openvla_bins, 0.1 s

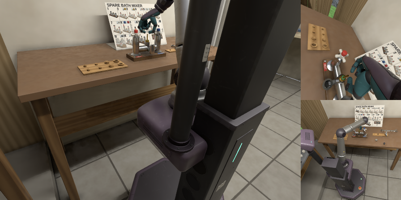R -19 -376 937, -5 84 53, -98 -14 12, 6, tips 18 32 107, 18 62 108, 7 44 74, -10 42 65, -22 39 59. Base. Camera 1151, 5 -84 -53

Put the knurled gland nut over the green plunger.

128 125 126 128 128 128 15 128 128 128 128 128 128 128 128 128 128 128 128 128 128 128 128 128 128
